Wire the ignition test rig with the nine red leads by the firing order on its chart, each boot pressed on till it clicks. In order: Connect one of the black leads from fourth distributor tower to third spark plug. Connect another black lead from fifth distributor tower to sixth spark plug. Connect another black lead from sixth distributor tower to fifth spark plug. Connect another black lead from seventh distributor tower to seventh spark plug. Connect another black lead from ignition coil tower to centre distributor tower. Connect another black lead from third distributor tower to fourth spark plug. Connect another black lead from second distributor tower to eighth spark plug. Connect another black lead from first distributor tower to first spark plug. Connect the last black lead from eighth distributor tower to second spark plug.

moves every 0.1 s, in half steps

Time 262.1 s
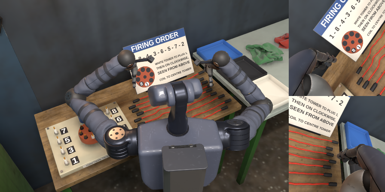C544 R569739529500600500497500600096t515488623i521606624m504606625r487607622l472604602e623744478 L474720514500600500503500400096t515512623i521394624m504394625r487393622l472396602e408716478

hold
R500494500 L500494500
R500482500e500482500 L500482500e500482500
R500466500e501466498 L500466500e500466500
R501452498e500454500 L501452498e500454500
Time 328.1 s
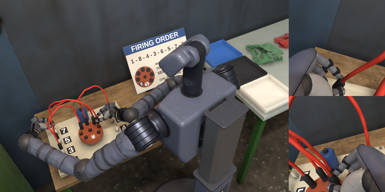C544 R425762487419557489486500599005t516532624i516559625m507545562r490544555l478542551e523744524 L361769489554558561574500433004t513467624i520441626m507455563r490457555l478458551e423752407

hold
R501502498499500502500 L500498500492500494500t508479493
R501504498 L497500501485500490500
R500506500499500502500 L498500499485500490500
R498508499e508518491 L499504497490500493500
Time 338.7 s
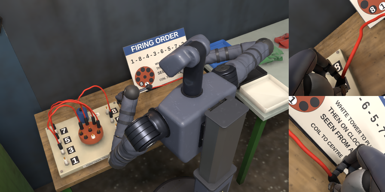C544 R546769569511599507446500584003t515534623i516559625m507544564r490541557l479541552e633702536 L461764506500600501546501411003t520466624i516440625m507456564r490459557l479459552e453771431

R411464465481488528500m500501498r500501499l500501499 L462492460516500465500t499475489i504524489m500499498r500499498l500499498e475506426
R409472459481488528500 L463498458516500465500t498482493i503518493m500499498
R409476456480490530500e466506530 L463502458517500468500r500499499l500499499
R409480456480490527500r499501499e459506533 L462502456515500469500t500477491i503523490r500498500
R409482456479490524500e455508535 L460502452515498469500t502472488i504527487m500500501
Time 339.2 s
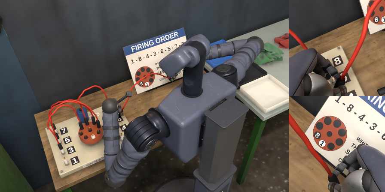C544 R520762557486598489437500578004t515534623i516559625m507545562r490542556l478542551e624703543 L452763495530594516546500411004t517466624i516440625m507455562r490457556l478458550e451773410

R406486454479490524500t506534483i508464480r500501499e448516535 L458502451516496472500t503468485i506530484r500499500
R402484456481490526500t505527489i506471486m500500499r500501498l500501499 L459500449515494474500t502473488i504526487
R401484458480490523500t503519493i504478491 L458496448514492476500t503469486i506530485
R403484462481490521500t503523491i505475489r500501500 L456490447513488477500i505529486
R403486462482490519500t503523491i505476490 L453484447510484481500t501477491i503522491m500500499r500500499
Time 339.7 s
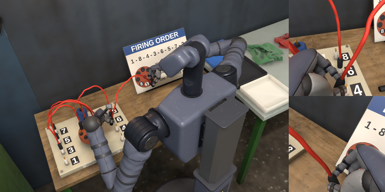C544 R492757544468589469430500571005t516533624i516559625m507545561r490543555l478543550e607709553 L441761482549582531554500416004t517466624i516440625m507455563r490457556l478458550e457774392

R405488463482490519500t503522492i504477491m500500501 L452478449511482483500t501479492i504520492
R402486466483490518500t503524491i505475489l500499501e421520522 L446470452510478485500t502475490i505525489e512498482
R399486471485492516500t504528488i506471486e413516519 L439462457508474488500t502471487i505529486e502498494
R399484471487492513500t504533485i505467482 L433462467508472491500t503467484i506533483m500500501
R399482471487492513500t505536482i508464479l501500500 L429464477508472491500t504463481i508536480
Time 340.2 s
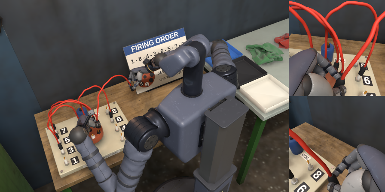C544 R465753535460578453424500565004t515533624i516559625m507545562r490544555l478542551e585715558 L424752471548572550572501430003t516466624i516440625m507455562r490457555l478458550e458773387

R398478473488492511500t506540479i509461476r500499500 L429468491508470491500t504464482i507535480r499500500
R398478473489494509500t506541477i509460474 L432474505509470494500t502471487i505528486m500499499
R397480470489494509500e402504492 L441484513509470494500t501479492i504521491r500499499
R398486469490494508500e403504486 L450496517509470494500t501482493i503519492
R396490469493494507500e399504479 L466506518508470496500t502477491i503523490r500500501
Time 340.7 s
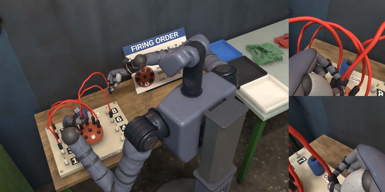C544 R436748526458569442419501559003t516534623i516559625m507545562r490543556l478542550e558717557 L407747474536564568588500453004t515466624i516439625m507454561r490456555l478458550e455773393

R393496470494496506500e397504470 L482512519508468498500t502482493i502519492m500501501
R393504470497496505500e398506461 L498520518508468498500t503477491i504523490
R396510469497498505500e401510454 L512526515507470497500t503479492i504521491
R406516471498500503500e411510450 L521530512506472499500t502482493i500519492e570518503
R417518476499500502500 L525534509506476499500t505482494i497519492e567510482
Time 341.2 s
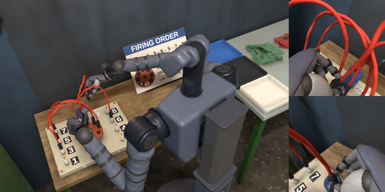C544 R409750518458565437417500556003t516534623i516559625m507545562r490543556l478542550e531719546 L408753479517559579598500479004t513466623i516440625m507455562r490457556l478458550e470779398

R433524482499500502500 L524534507504480501500t507481494i502518493e558504471
R445528485499500502500 L523534505503484499500i503518493e548500472
R462530492 L518530505503490499500e534498474
R479524496e478504478 L511526502e523496477
R493514500t505537481i509461476e493498493 L504516501500498500500t501480492e511498488
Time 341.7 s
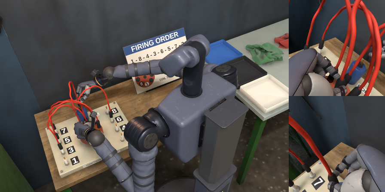C544 R397756514458564436417500556003t516534623i516559625m507545562r490543556l478542550e519722535 L412761480509557582599500489004t517467624i516440625m507455562r490457556l478458550e481779391

R497504501t504530486i507467482m500500499r499501499e497498498
Rt503523491i505474488l500501499
Rt502518494i504479491
hold
Rm500500501l500499501
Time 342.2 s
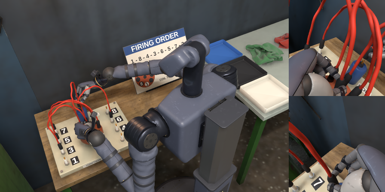C544 R397756514457564437417500556005t515532624i518559625m507545561r489544555l478543550e518721535 L412762480508557582599500490004t517467624i516440625m507455562r490457556l478458550e482779390

hold
Rt503521493r500500501
Lt500481493
hold
hold
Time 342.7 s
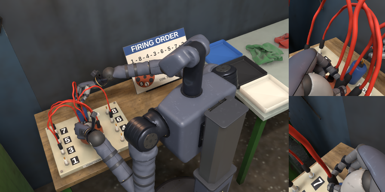C544 R397756514457565437417500556005t515532624i518559625m507545562r490544556l477542551e518721535 L412762480508557582599500490004t516467624i516440625m507455562r490457556l478458550e482779390

R502500501
hold
hold
Rt504521493i501480492l501500500
hold
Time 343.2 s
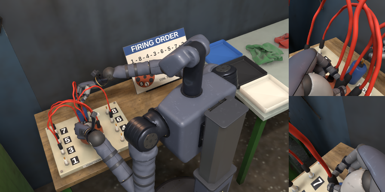C544 R397757515457565437417500556005t516532624i516559625m507545562r490544556l478542551e518721535 L412762480508557582599500490004t516467624i516440625m507455562r490457556l478458550e482779390

hold
R499498497
hold
hold
hold
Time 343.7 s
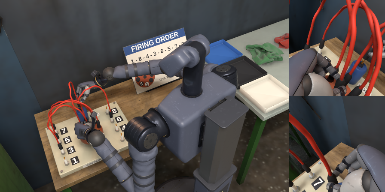C544 R397756514457565437417500556005t517533624i516559625m507545562r490544556l478542551e518721535 L412762480508557582599500490004t516467624i516440625m507455562r490457556l478458550e482779390

hold
Lt499481493
hold
hold
hold
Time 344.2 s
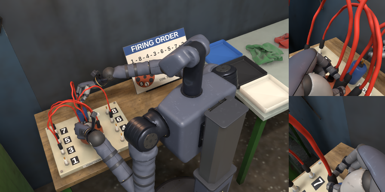C544 R397756514457565437417500556005t517533624i516559625m507545562r490544556l478542551e518721535 L412762480508557582599500490004t514466624i516440625m507455562r490457556l478458550e482779390

hold
R499508504502500504500t501520493 L500502500493500507500e487494484
R500514507506500506500 L502506501488500511500e478490471
R501516506 L503512499492500509500
R503518499503500502500 L503516499t503481493
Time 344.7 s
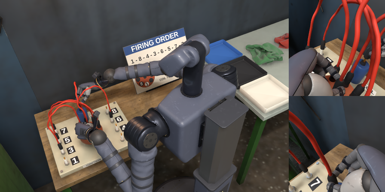C544 R397759515456565438417496556005t517533624i516559626m507545562r490544556l478542551e519723535 L412764479505562578599505490004t514466624i516440625m507455562r490457556l478458550e479777386

R502518497 L503518502e503498488
R501518498500500500500 L505520503e498496482
R501520498 L503522502e497494479
R501526498t501524490i505475489 L502528501498500499500t502477491i504523490e499494480
R501530498t501528488i506471486 L500532500t503473488i505527487
